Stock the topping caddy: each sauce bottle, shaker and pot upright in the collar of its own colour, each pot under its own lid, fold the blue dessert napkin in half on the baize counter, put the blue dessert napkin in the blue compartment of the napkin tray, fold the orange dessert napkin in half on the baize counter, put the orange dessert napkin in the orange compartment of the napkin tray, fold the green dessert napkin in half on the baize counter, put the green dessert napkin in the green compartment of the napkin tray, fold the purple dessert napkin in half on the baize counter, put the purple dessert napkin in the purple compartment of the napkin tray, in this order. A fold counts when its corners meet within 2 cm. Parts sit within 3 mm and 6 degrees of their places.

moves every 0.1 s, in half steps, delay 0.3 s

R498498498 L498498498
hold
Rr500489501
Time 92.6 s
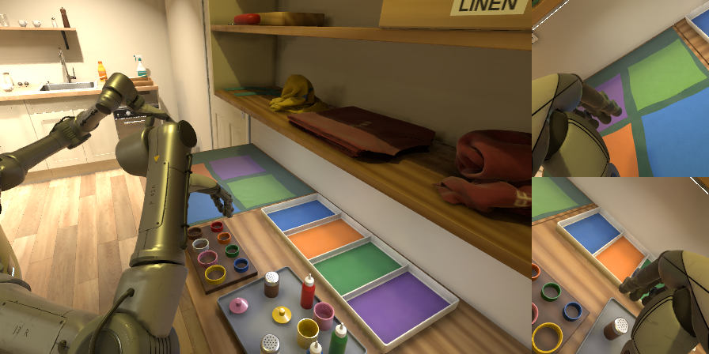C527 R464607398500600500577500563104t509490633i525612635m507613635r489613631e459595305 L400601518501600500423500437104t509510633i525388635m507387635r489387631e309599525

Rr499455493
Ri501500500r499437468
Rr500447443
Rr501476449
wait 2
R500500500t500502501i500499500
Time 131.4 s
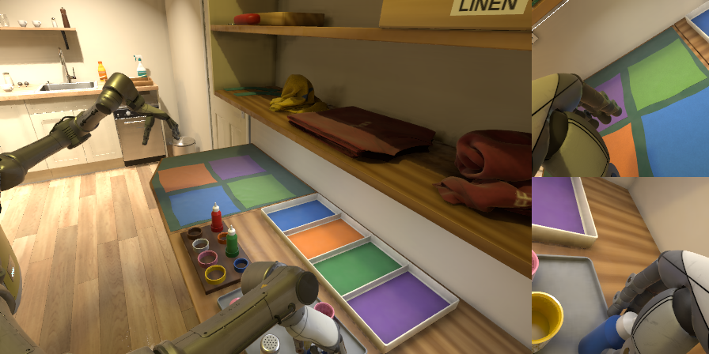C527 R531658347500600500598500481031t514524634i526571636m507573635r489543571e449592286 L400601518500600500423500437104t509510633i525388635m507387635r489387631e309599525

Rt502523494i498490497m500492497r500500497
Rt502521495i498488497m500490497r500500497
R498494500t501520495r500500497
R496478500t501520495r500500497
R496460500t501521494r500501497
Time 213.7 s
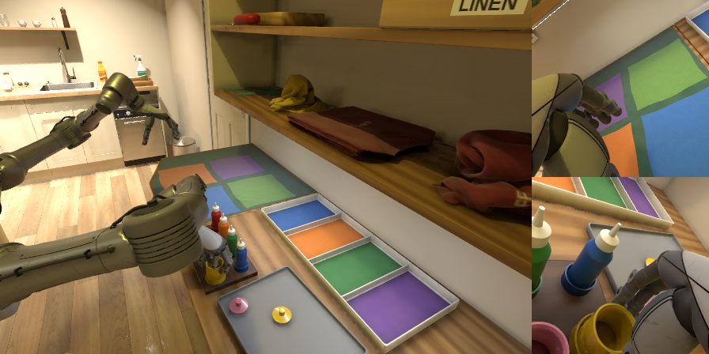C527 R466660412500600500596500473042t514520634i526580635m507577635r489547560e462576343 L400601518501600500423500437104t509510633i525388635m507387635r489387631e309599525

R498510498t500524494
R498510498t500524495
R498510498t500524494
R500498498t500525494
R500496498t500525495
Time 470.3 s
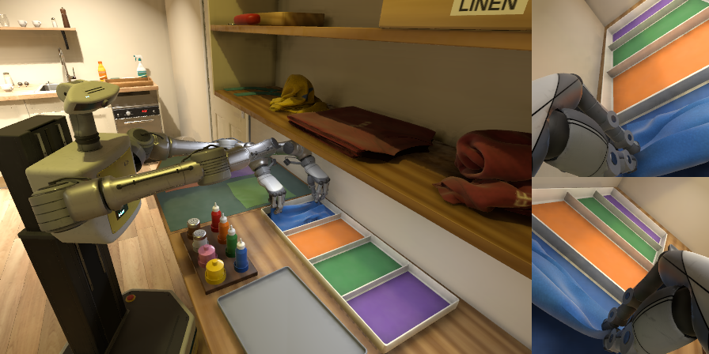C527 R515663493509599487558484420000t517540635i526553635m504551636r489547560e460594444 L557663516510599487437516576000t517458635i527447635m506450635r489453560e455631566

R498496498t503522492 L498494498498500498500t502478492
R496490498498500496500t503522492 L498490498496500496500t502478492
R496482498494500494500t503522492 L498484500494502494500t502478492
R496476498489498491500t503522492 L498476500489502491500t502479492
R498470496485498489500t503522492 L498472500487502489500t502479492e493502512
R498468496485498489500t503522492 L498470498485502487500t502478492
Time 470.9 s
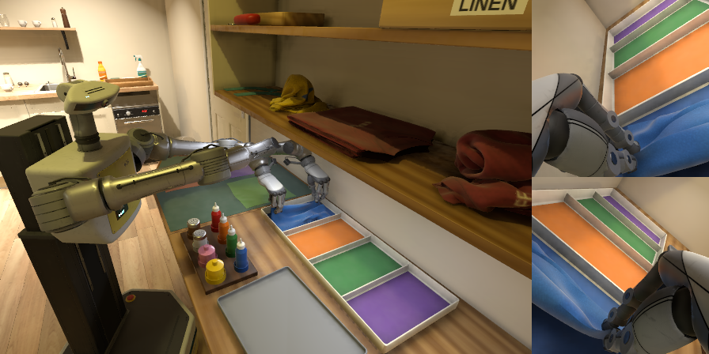C527 R514662493511598485558482420000t517540635i526553635m504551636r489547560e460593445 L557662515511598485438519576000t517458635i527447635m506450635r489453560e455632567

R498468494485500489500t503522492 L498466498485500487500t502478492
R498470494483500489500t503522492 L498466496485500487500t502478492
R498468494483500487500t503522492 L498468494485500489500t502479492
R498468494483500487500t503522492 L498470496483500489500t502479492
R496468494483500489500t503522492 L500468494483500487500t502479492
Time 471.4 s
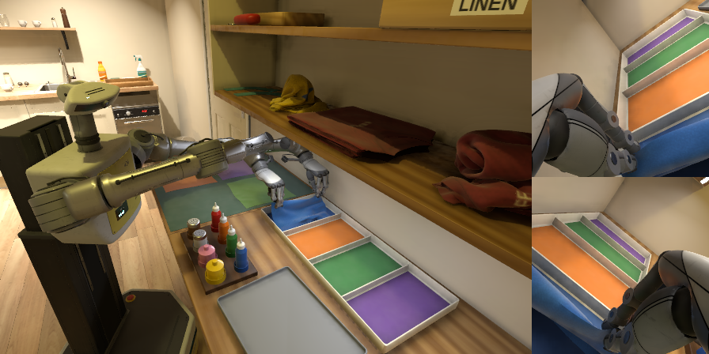C527 R515655492520594473556467424000t517540635i526553635m504551636r489547560e456589450 L558655515521594473441534573000t517458635i527447635m506450635r489453560e451633571

R498468496483500489500t503522492 L500470496485500487500t502479492
R498468496485500487500t503522492 L500470494485500487500t502479492
R498468496485500487500t503522492e491508517 L500470494483500487500t502479492
R496470496485500489500t503522492e495514512 L498472494485500489500t502479492
R498476496487500491500t503522492e493510514 L498474496487500491500t502479492
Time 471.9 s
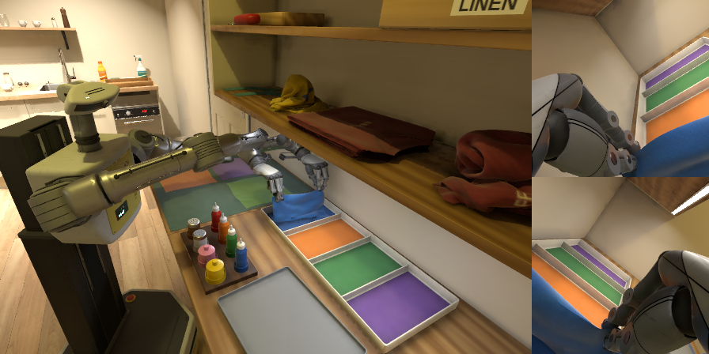C527 R516646491529587460552450430000t517540635i526553635m504551636r489547560e453586455 L558647514531587461446550568000t517458635i527447635m506450635r489453560e449637573

R500482496490500493500t503522492 L498478498490500493500t502479492
R498486496492500495500t503522492 L498484498492502495500t502479492
R496492496t503522492 L498490498496500496500t502479492
Rt503522492 Lt502479492
Rt503522492 L498498498500500498500t502479492
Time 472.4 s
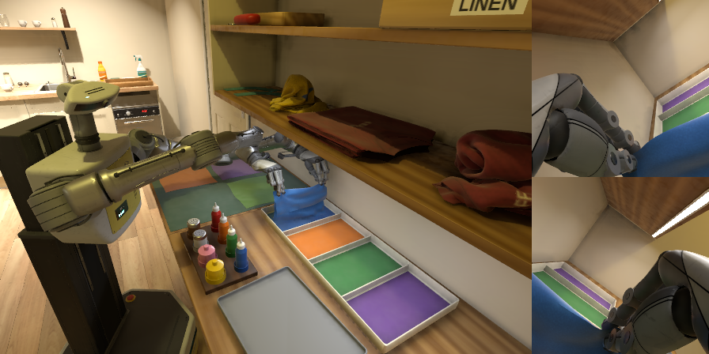C527 R516640490536579451547439437000t517540635i526553635m504551636r489547560e451586457 L559641513538579451451562561000t517458635i527447635m506450635r489453560e447640573

Rt503522492 Lt502479492
Rt503522492 Lt502479492
Rt503522492 Lt502479492
Rt503522492 Lt502479492
Rt503522492 Lt502479492 B498501500
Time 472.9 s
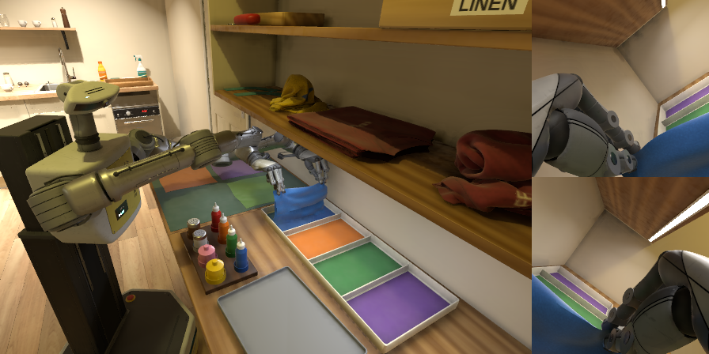C527 R516639490537578450547438437000t517540635i526553635m504551636r489547560e451586457 L559640513539577450452564560000t517458635i527447635m506450635r489453560e447640573

Rt503522492 Lt502479492 B492505500
R496496498t503522492 Lt502479492 B483512500
Rt503522492 Lt502479492 B473518499
Rt503522492 Lt502479492 B464523499
Rt503522492 Lt502479492 B456528499
Rt503522492 Lt502479492 B451532499
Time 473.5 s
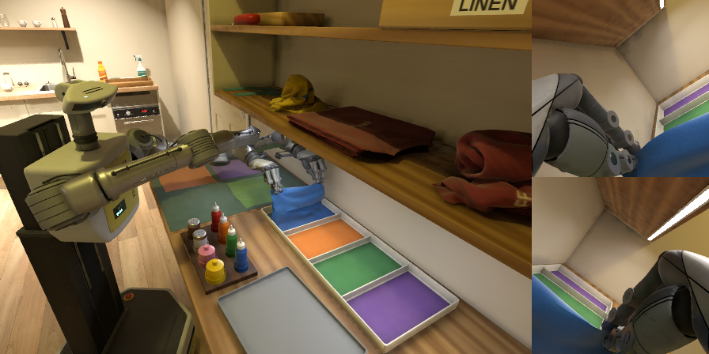C527 R510639494537578450547438437000t517540635i526553635m504551636r489547560e444586462 L553640517539577450452563561000t517458635i527447635m506450635r489453560e440640578

Rt503522492 Lt502479492 B447535499
Rt503522492 Lt502479492 B443537499
Rt503522492 Lt502479492 B441538499
Rt503522492 Lt502479492 B442538499
Rt503522492 Lt502479492 B444537499
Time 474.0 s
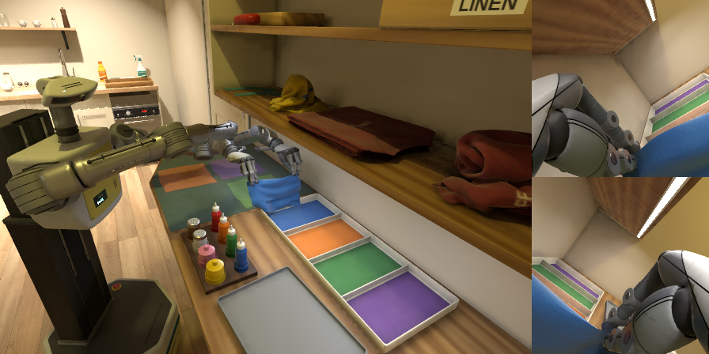C527 R484639511537578450546438437000t517540635i526553635m504551636r489547560e419586478 L527640533539577450452563561000t517458635i527447635m506450635r489453560e415640595

Rt503522492 Lt502479492 B448534499
Rt503522492 Lt502479492 B452531499
Rt503522492 Lt502479492 B459527500
Rt503522492 Lt502479492 B466522500
Rt503522492 Lt502479492 B475516500
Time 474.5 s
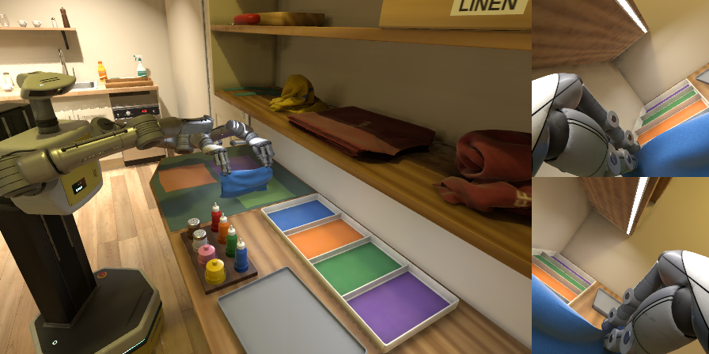C527 R456639529537578449546437437000t517540635i526553635m504551636r489547560e391586497 L499640552539577450453564561000t517458635i527447635m506450635r489453560e388640613

Rt503522492 Lt502479492 B485510499
Rt503522492 L500498496t502479492
Rt503522492 Lt502479492
Rt503522492 Lt502479492
Rt503522492 Lt502479492
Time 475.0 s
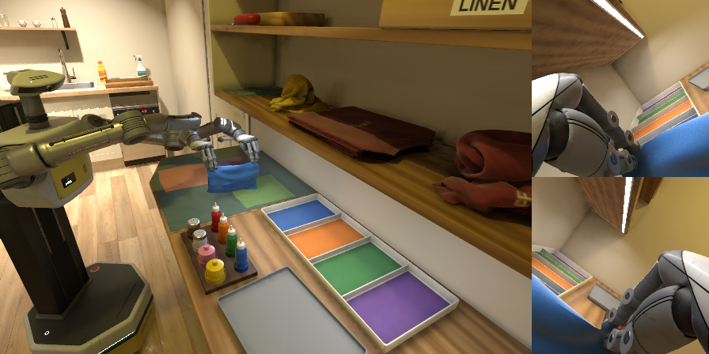C527 R444639536537578449546437437000t517540635i526553635m504551636r489547560e380586504 L488640559539577449453564561000t517458635i527447635m506450635r489453560e377640620

Rt503522492 Lt502479492
Rt503522492 Lt502479492
Rt503522492 Lt502479492
Rt503522492 Lt502479492
Rt503522492 Lt502479492
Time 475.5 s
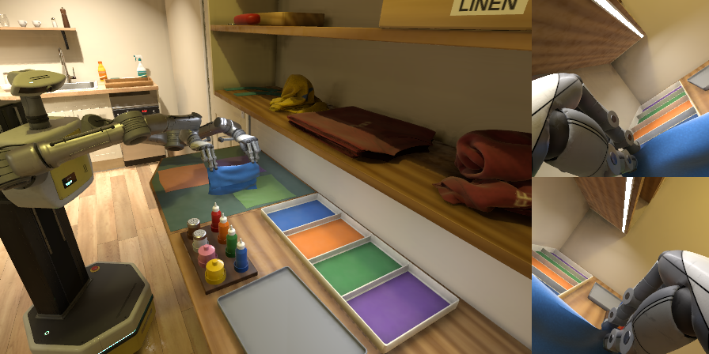C527 R445639536537578449546437437000t517540635i526553635m504551636r489547560e380586504 L488640559539577450453564561000t517458635i527447635m506450635r489453560e377640621

Rt503522492 Lt502479492
Rt503522492 Lt502479492
Rt503522492 Lt502479492
Rt503522492 Lt502479492
Rt503522492 Lt502479492
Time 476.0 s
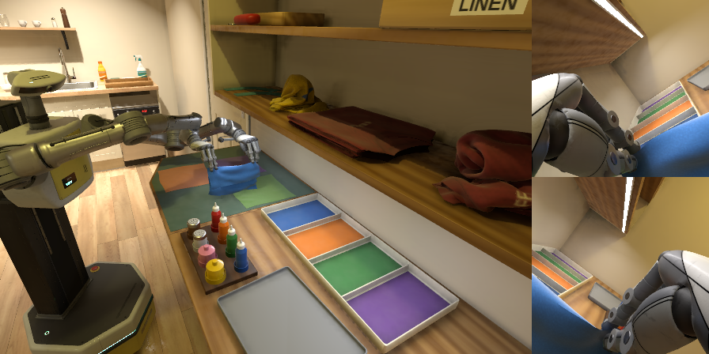C527 R445639536537578449546438437000t517540635i526553635m504551636r489547560e380586504 L488640559539577450453564561000t517458635i527447635m506450635r489453560e377640620

Rt503522492 Lt502479492
Rt503522492 Lt502479492
Rt503522492 Lt502479492
Rt503522492 Lt502479492
Rt503522492 Lt502479492
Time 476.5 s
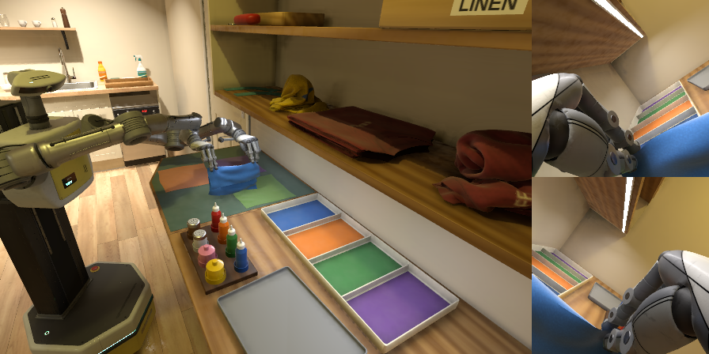C527 R445639536537578449546438437000t517540635i526553635m504551636r489547560e380586504 L488640559539577450453564561000t517458635i527447635m506450635r489453560e377640620

Rt503522492 Lt502479492
Rt503522492 Lt502479492
Rt503522492 Lt502479492
Rt503522492 Lt502479492
Rt503522492 Lt502479492
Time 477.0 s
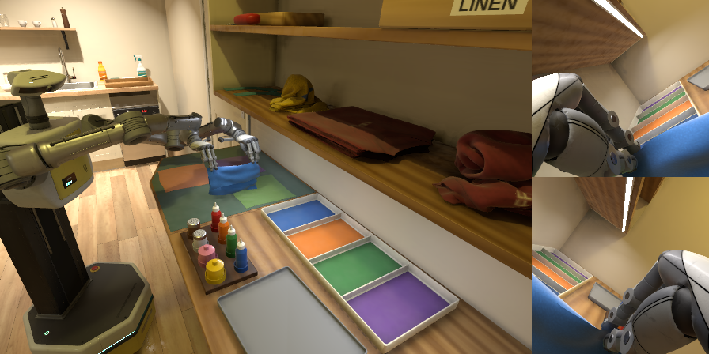C527 R445639536537578449546438437000t517540635i526553635m504551636r489547560e380586504 L488640559539577450453564561000t517458635i527447635m506450635r489453560e377640620

Rt503522492 Lt502479492
Rt503522492 Lt502479492
Rt503522492 Lt502479492
Rt503522492 Lt502479492
Rt503522492 Lt502479492
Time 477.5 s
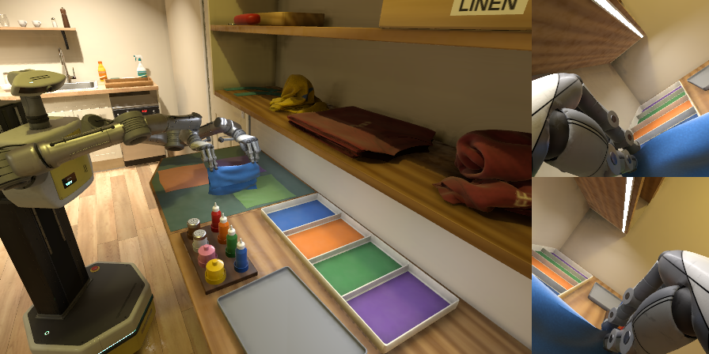C527 R445639536537578449546438437000t517540635i526553635m504551636r489547560e380586504 L488640559539577450453564561000t517458635i527447635m506450635r489453560e377640620

R494498492t503522492 L494498492t502479492
R487498485502500502500t503522492 L487498485502500502500t502479492
R480496473504500502500t503522492e509476479 L478496475504500502500t502479492
R474496466506502504500t503522492e510466473 L474496468506500504500t502479492
R469496460506502504500t503522492e512466467 L468496462506502504500t502479492
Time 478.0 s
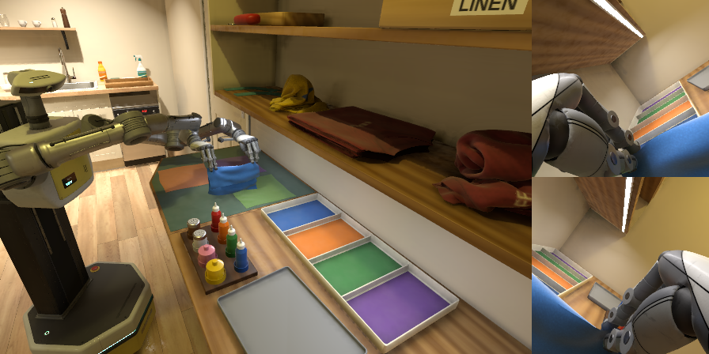C527 R444639535536578450546438437000t517540635i526553635m504551636r489547560e381585503 L487640558538578450452563561000t517458635i527447635m506450635r489453560e376640621

R465496458506502506500t503522492e512466461 L465496458506502504500t502479492
R463496456506502506500t503522492e508464461 L463498456506500506500t502479492
R463494454506502506500t503522492e504460466 L463494456506500506500t502479492
R463496454506502506500t503522492e500460468 L463496456506502506500t502479492
R463498454505502508500t503522492e498460470 L463496458506502504500t502479492
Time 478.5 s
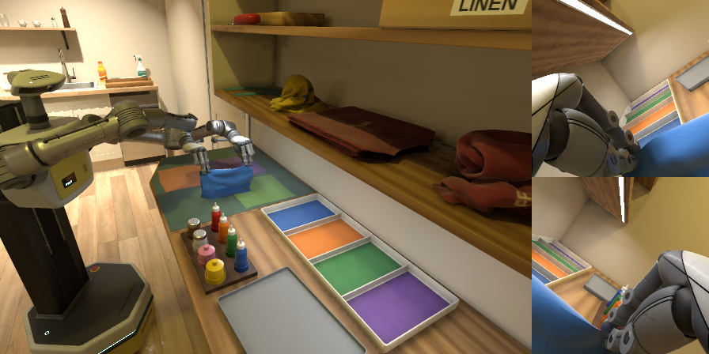C527 R436639526534582454548443433000t517540635i526553635m504551636r489547560e383574493 L479640548535582454450558565000t517458635i527447635m506450635r489453560e375640623

R463496454505502508500t503522492e496460472 L463498458506502504500t502479492
R465496454506504506500t503522492e492458474 L463496458506500506500t502479492
R465496456506504506500t503522492e488458477 L463498456506500506500t502479492
R465496456506502506500t503522492e486460477 L463496458506502506500t502479492
R463496456506502506500t503522492e492466470 L463494458506502504500t502479492
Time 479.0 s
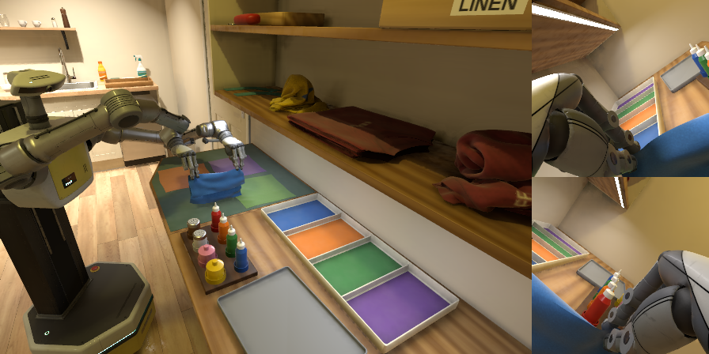C527 R427639514530586458550449430000t517540635i526553635m504551636r489547560e382562484 L470640538531586459448551568000t517458635i527447635m506450635r489453560e375640622

R465496456506502506500t503522492e492468470 L465494458506502504500t502479492
R469498458504502506500t503522492e489468479 L467494460506502506500t502479492
R472498466504502506500t503522492e489474483 L472496466t502479492
R478496473t503522492 L478496473504500504500t502479492
R485496481502502502500t503522492 L485498481t502479492
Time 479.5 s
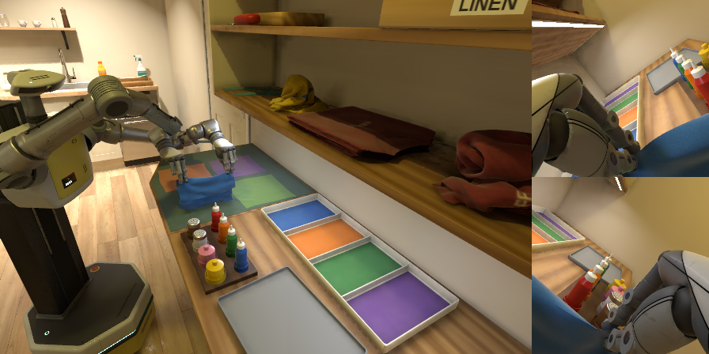C527 R419639503526589463551455427000t517540635i526553635m504551636r489547560e379551477 L461639528526589463447545572000t517458635i527447635m506450635r489453560e377639620

R491498489502502502500t503522492 L491496489t502479492
Rt503522492 Lt502479492
Rt503522492 Lt502479492
Rt503522492 L498498498t502479492
Rt503522492 Lt502479492
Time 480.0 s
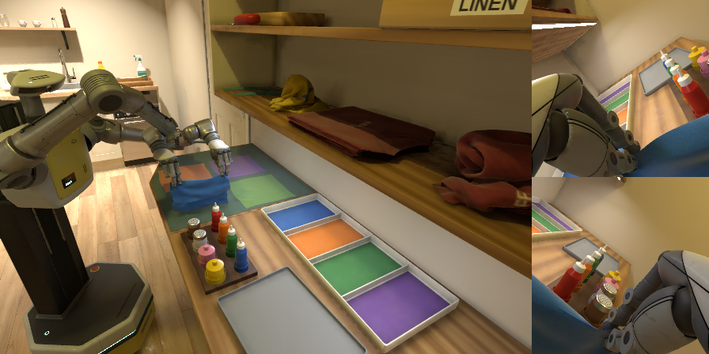C527 R416639499524591465551457425000t517540635i526553635m504551636r489547560e378548474 L458639524525590465446543572000t517458635i527447635m506450635r489453560e379639618

R498498496t503522492 Lt502479492
Rt503522492 Lt502479492
Rt503522492 Lt502479492
Rt503522492 Lt502479492
Rt503522492 Lt502479492
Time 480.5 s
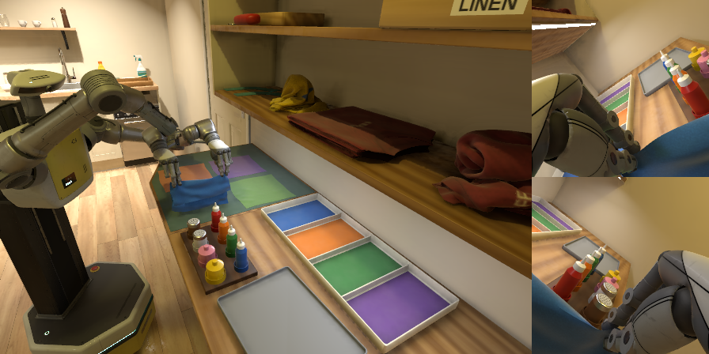C527 R416639499524590465551457425000t517540635i526553635m504551636r489547560e378548474 L458639523525590465446543572000t517458635i527447635m506450635r489453560e379639618

Rt503522492 Lt502479492
Rt503522492 Lt502479492
R496500498t503522492 L498498500502500500500t502479492
R494504502502500502500t503522492 L496502502504502502500t502479492
R492508506504500502500t503522492 L494508506504504502500t502479492
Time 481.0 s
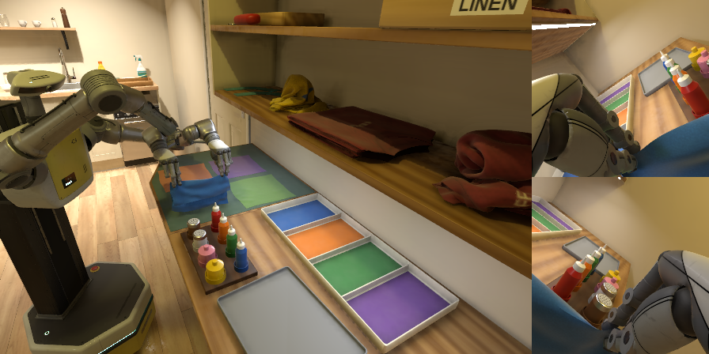C527 R416639499524590465551457425000t517540635i526553635m504551636r489547560e378548474 L458639523525590465446543572000t517458635i527447635m506450635r489453560e379639618

R491510513506500504500t503522492 L493510510506504504500t502479492
R487510517506502504500t503522492 L489512515508504505500t502479492
R485510519506502504500t503522492 L487510519508504503500t502479492
R485508521506500504500t503522492 L487510521506502504500t502479492
R485506523506500504500t503522492 L487508523504500504500t502479492
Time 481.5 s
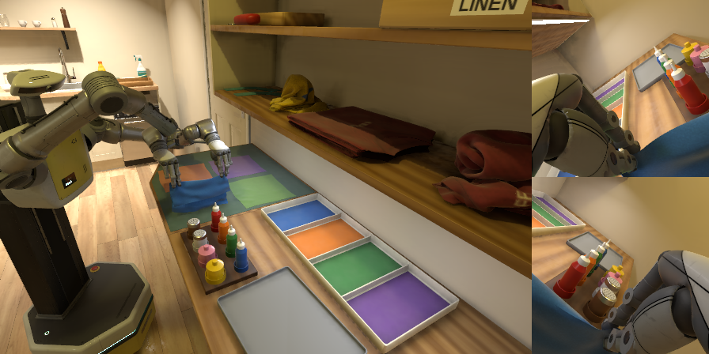C527 R414641502521592468551461423000t517540635i526553635m504551636r489547560e379550474 L457641526521592469447538576000t517458635i527447635m506450635r489453560e378637620

R485506523506500504500t503522492 L485506523504500504500t502479492
R483506523504500504500t503522492 L484504527506500504500t502479492
R482504525504500504500t503522492 L482504527506500504500t502479492
R482504527506500504500t503522492 L482504525504500504500t502479492
R484504527506500504500t503522492 L483504523504500504500t502479492
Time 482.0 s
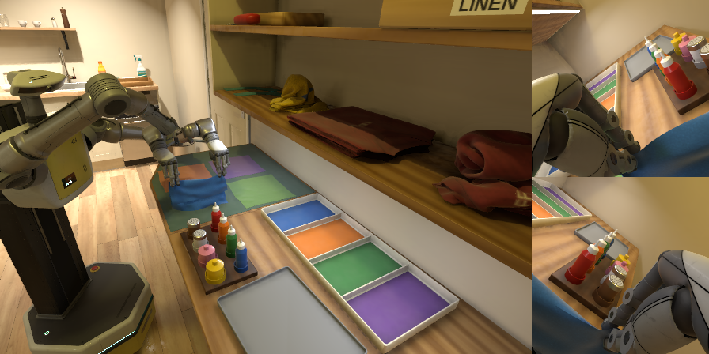C527 R410644509518594472552467422000t517540635i526553635m504551636r489547560e379552477 L453644533518594473446533578000t517458635i527447635m506450635r489453560e375636625

R484506525t503522492 L485504523504500504500t502479492
R481506523504500502500t503522492 L485504523504500502500t502479492
R481504523504500502500t503522492 L483506523504502502500t502479492
R483504523504500504500t503522492 L485506523506500504500t502479492
R485506523504500504500t503522492 L486506525t502479492
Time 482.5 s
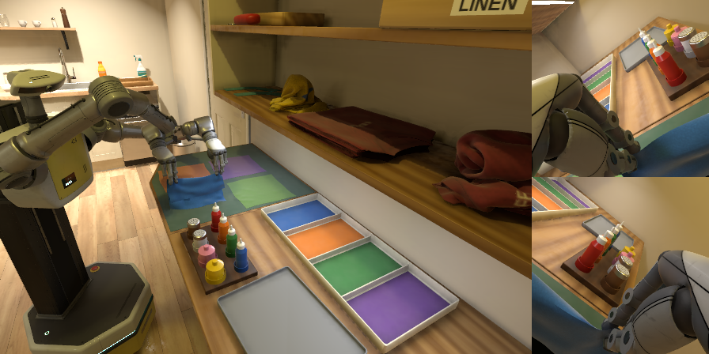C527 R406645516516596475553471420000t517540635i526553635m504551636r489547560e379554481 L449645540516596476445529579000t517458635i527447635m506450635r489453560e371634630

R487508523506500502500t503522492 L485508523504500504500t502479492
R485512523506498502500t503522492 L485510523t502479492
R483514521504498502500t503522492 L487512521504500502500t502479492
R485518517504500502500t503522492 L487516521504500502500t502479492
R487518515504500504500t503522492 L489518521504500504500t502479492
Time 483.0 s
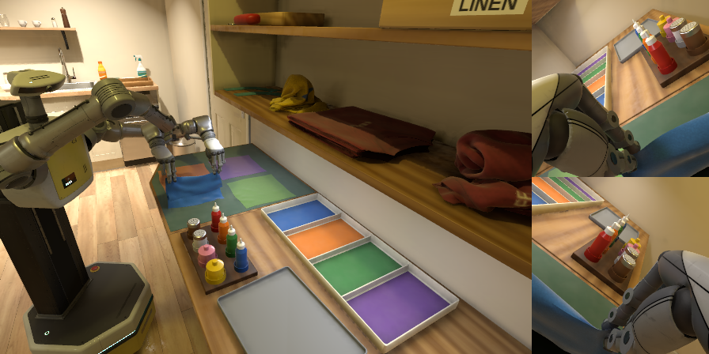C527 R403648523513597479554475419000t517540635i526553635m504551636r489547560e379556485 L446648547513597480445524580000t517458635i527447635m506450635r489453560e367633635

R487520517504500504500t503522492 L489518519504500504500t502479492
R487520517504500502500t503522492 L489520517506500504500t502479492
R487522517504500502500t503522492 L489522517t502479492
R487522515504500504500t503522492 L489522517504500502500t502479492
R489524515506500504500t503522492 L491522517504500502500t502479492
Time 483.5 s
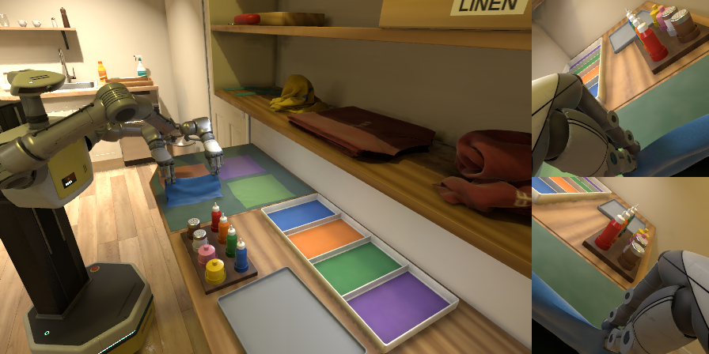C527 R400653528511598482554479419000t517540635i526553635m504551636r489547560e380561489 L443653552511598483444520581000t517458635i527447635m506450635r489453560e363633638

R491524515506500504500t503522492 L491522515506500504500t502479492
R491520511t503522492 L491520511t502479492
R490516507504500502500t503522492 L493516508504500502500t502479492
R492512505t503522492 L492510506t502479492
R494506504t503522492 L494506504502500502500t502479492
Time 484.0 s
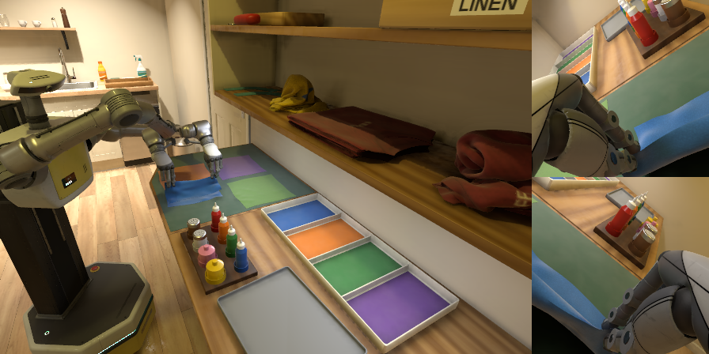C527 R397659533508599486555484418000t517540635i526553635m504551636r489547560e381566491 L441660557509599487444516581000t517458635i527447635m506450635r489453560e360634640

Rt503522492 Lt502479492
Rt503522492 Lt502479492
Rt503522492 Lt502479492
Rt503522492 Lt502479492
Rt503522492 Lt502479492
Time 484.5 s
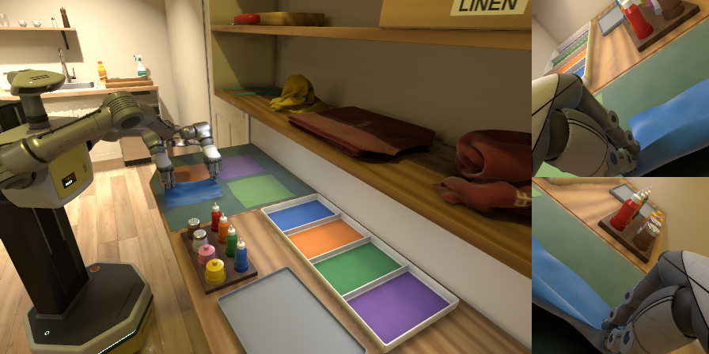C527 R396661534508599487555485418000t517540635i526553635m504551636r489547560e381567492 L440662558507599488444514581000t517458635i527447635m506450635r489453560e359634641

R496500502502500502500t503522492 L496500502502502500500t502479492
R494502506t503522492 L492502506t502479492
R493504510502502502500t503522492 L491502509502502502500t502479492
R493504512504504502500t503522492 L489502511502504502500t502479492
R491504515t503522492 L489502513502504502500t502479492
R491506515504502502500t503522492 L489504515502504502500t502479492
R491508515504502502500t503522492 L489506515504502502500t502479492
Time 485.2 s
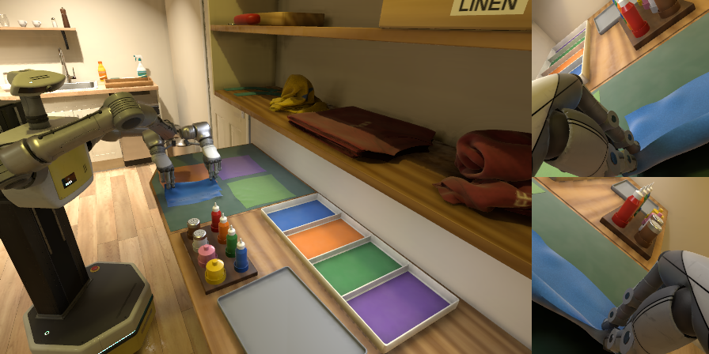C527 R395662536506599489554488417000t517540635i526553635m504551636r489547560e381568493 L438662560506599490445512583000t517458635i527447635m506450635r489453560e357634642

R493510514506502502500t503522492 L491508513506502504500t502479492
R493512512506502502500t503522492 L493512508t502479492
R493514510506500504500t503522492 L492512506504500504500t502479492
R493516508506500504500t503522492 L492516505506500504500t502479492
R492514506506500504500t503522492 L494516504506500504500t502479492
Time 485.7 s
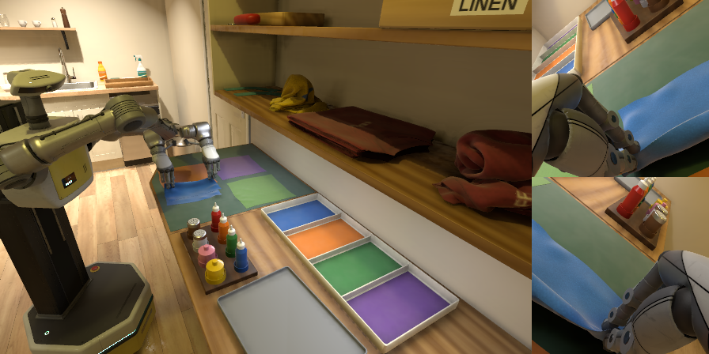C527 R394665541504600493552492415000t517540635i526553635m504551636r489547560e381571495 L436665564504600493447508584000t517458635i527447635m506450635r489453560e356633643

R494514502506500502500t503522492 L498514502506500502500t502479492
R496512500504500502500t503522492 L498512502504500502500t502479492
R498510498504500502500t503522492 L498508500t502479492
R498506498t503522492 L498506500502500502500t502479492
Rt503522492 Lt502479492
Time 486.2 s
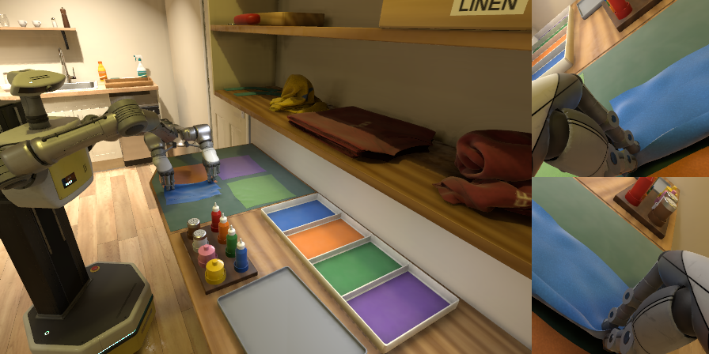C527 R392669543501600497552497415000t517540635i526553635m504551636r489547560e382574495 L435669566501600497447503584000t517458635i527447635m506450635r489453560e356633643

Rt503522492 Lt502479492
Rt503522492 Lt502479492
Rt503522492 L498500498t502479492
Rt502521493i497492497 Lt502480493i496509497m500506496
Rt501511496i500502501m503501498r500498503 Lt501490496i498499500m501498498r500502503
Rt499497498i500512501m502514500r500497507 Lt499505498i499490500m501485500r500503507
Rt498488499i501518500m502520500r500499508 Lt498514499i499483500m500481500r500502506
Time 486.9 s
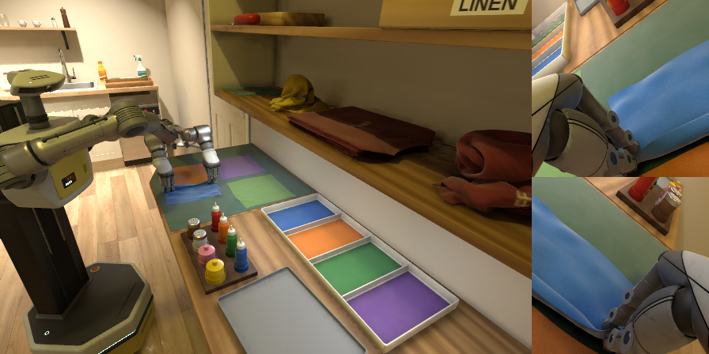C527 R392670543501600499552498415000t517540635i526553635m504551636r489547560e383575494 L435670566500600498447502585000t517458635i527447635m506449635r489453560e356633643

Rt498485500i500517500m501520500r500498507 Lt497517500i499483500m499481501r500502507
Ri500511499m501511500r500499505 Lt498511501i499488500m499490501r500501505
Rt499497500i499503499m500503500 Li499496499
Li500500499r500500502
Li500501500
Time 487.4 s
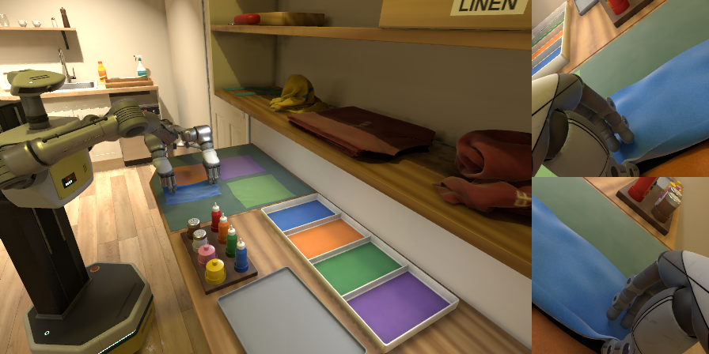C527 R392670543501600499552498415028t515529634i526572636m507573635r489543570e383575494 L435670566500600498447502585028t515471634i526427636m506427635r489457570e356633643

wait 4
R498496498 L498496498
R498492498 L498492498
R498488498 L498486498
R498484498 L496482498
R498480498e494486500 L496478498
R498476498 L498476498
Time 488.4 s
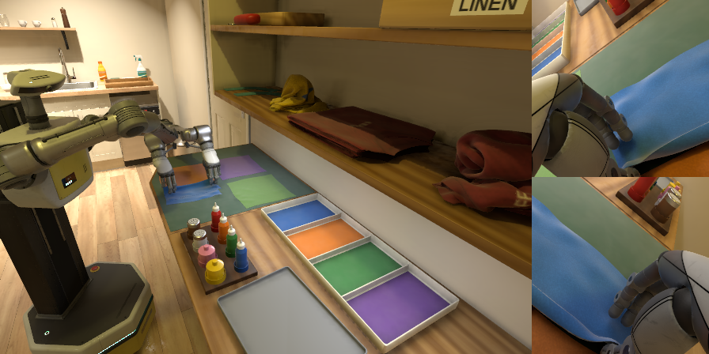C527 R392670543501600499552498415028t515529634i525572635m507573635r489543571e383574494 L435669566500600498447502584029t515472634i525428635m506427636r489457571e356633643

R498472498 L498472498
R498472498 L498470498
R498476496 L498474498
R498480496 L498480500
R498488498
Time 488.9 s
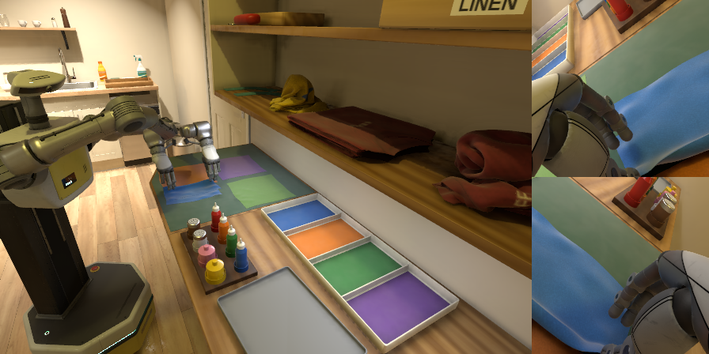C527 R392664543501600499552498415028t515529634i525572635m507573635r489543571e381570493 L435664566500600498447502585029t515472634i525428635m506427636r489457571e357630643

L498496498
hold
hold
R500500494t501503500i500499500m500498500 L502500496t501497500i500503500m501503500
R503502490t501507500i500496500m500494500 L503502492t501493500i500506500m501507500
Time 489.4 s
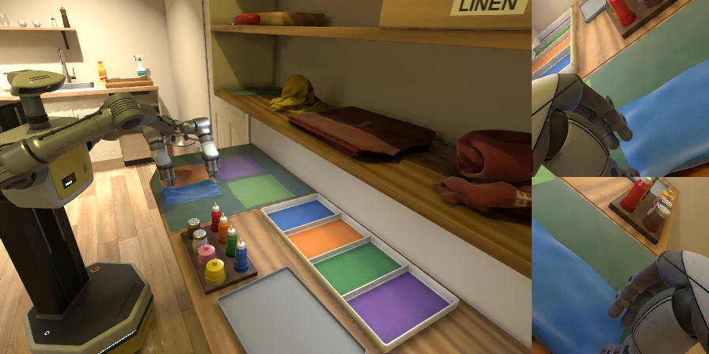C527 R392661543501600499552498415028t515529634i525572635m507573635r489543571e381568492 L435661566500600498447502585029t515472634i525428635m506427636r489457571e357629643

R507506484t501505500i500492500m500491500 L507504488t502490500i500506500m500510500
R507508480t501504500i500491500m500495500 L511506485502502500500t501495500i500506500m500506500
R509508477500502502500t501504500i500496500m500495500 L513508483t501495500i500506500m500505499
R508508475i500497500m500497500 L513510481502502500500t500498499i500502499
R508508475t501504500 L509510483500502500500t501492498i499504499m500505498r500500498
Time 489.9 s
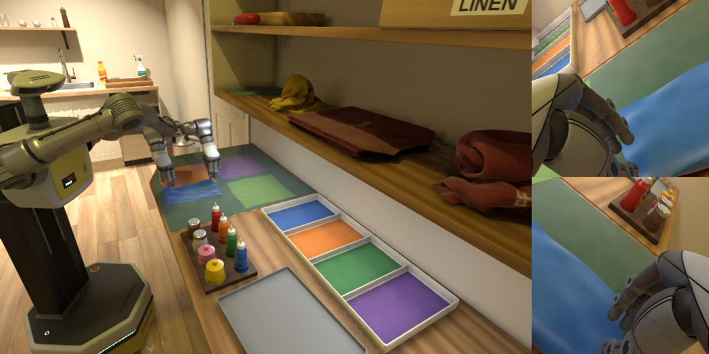C527 R394662540501600499552498415014t516534634i525565635m507565635r489543571e382568490 L437662564500600498447501585012t516463634i526434636m507436636r489457571e359630642

R509508477502502500500t500502499m500499499 L509510485500502500500t500499500i500501500m500501500r500499500
R507512480t501508498i500496499m500496498r500500498 L507512488500502500500t500496499i500503500m500502499r500500499
R507516482500502500500t500499500i500501500m501500500r499500500 L505516488t500492497i499505498m499504498r500499497
R507518484t500504499i500498499m500498499r500500499 L503518488502502498500t500502501i500499500m500499501r500500501
R505520488500502500500t500508498i499496499m500496499r500501497 L503518490
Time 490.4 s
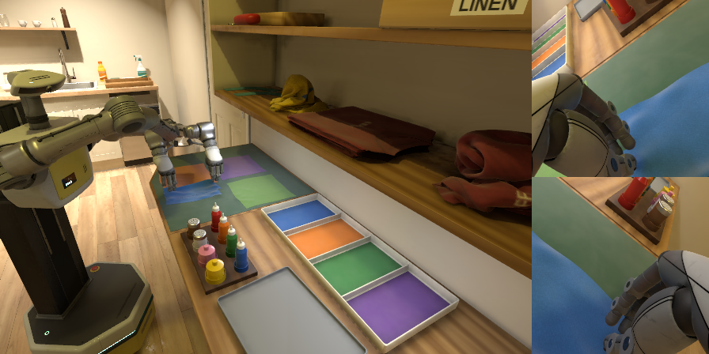C527 R396665534500600500551500414005t517540633i525562635m507561634r489543571e385569486 L440665561499600499449501586004t517459634i525439635m507439635r489456571e363632638

R503520490t501513495i499493498m499494497r500500497 L503516492500502500500i501497501
R501516490500502500500t500511496r500500497 L504512494
R499510492t498492502i501503501m500505502r500499503 L502510494
R500506494t498491503r500500504 L500506496
L498502498
